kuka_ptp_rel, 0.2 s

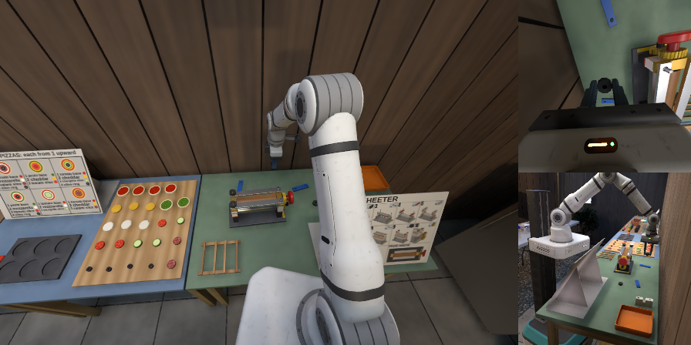R joints -22 43 92 0 46 -80, 606 222 165, 0 0 -100, -98 -22 0, 27. Torso joints 602. Base. Camera 0 166 810, 64 13 -76, 20 -98 0

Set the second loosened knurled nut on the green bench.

PTP_REL {A1 0.05, A2 5.15, A3 -4.56, A4 -0.23, A5 -0.73, A6 23.61}
GRIP(0.1)
